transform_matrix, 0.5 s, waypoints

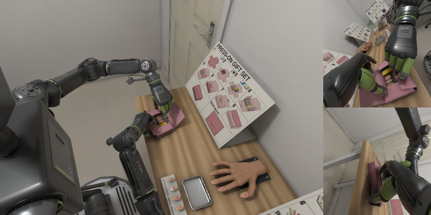R 420 118 827, 59 3 -81, 36 88 30, 29, tips 16 16 107, 16 78 107, 6 44 74, -10 40 66, -21 39 59. L 487 127 874, 1 -21 -98, -5 98 -21, 59, tips 16 4 125, 15 -97 126, 6 -44 74, -10 -40 66, -21 -40 59. Base. Camera 265 -346 1548, 27 58 -77, 90 -44 -2
right matrix: -0.724 0.361 0.588 0.420 0.469 0.883 0.035 0.118 -0.506 0.300 -0.808 0.827; gripper: 0.029; thumb: 0.016 0.016 0.107; index: 0.016 0.078 0.107; middle: 0.006 0.044 0.074; ring: -0.010 0.040 0.066; little: -0.021 0.039 0.059
left matrix: -0.999 -0.052 0.012 0.487 -0.054 0.977 -0.205 0.127 -0.001 -0.206 -0.979 0.874; gripper: 0.059; thumb: 0.016 0.004 0.125; index: 0.015 -0.097 0.126; middle: 0.006 -0.044 0.074; ring: -0.010 -0.040 0.066; little: -0.021 -0.040 0.059
base: 0.000 0.000 0.000

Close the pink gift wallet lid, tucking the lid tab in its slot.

right matrix: -0.726 0.363 0.584 0.420 0.466 0.884 0.030 0.118 -0.506 0.295 -0.811 0.825; index: 0.016 0.077 0.108
left matrix: -0.999 -0.053 0.005 0.535 -0.053 0.998 -0.021 0.124 -0.004 -0.022 -1.000 0.915; gripper: 0.060; middle: 0.006 -0.044 0.075; ring: -0.010 -0.041 0.066
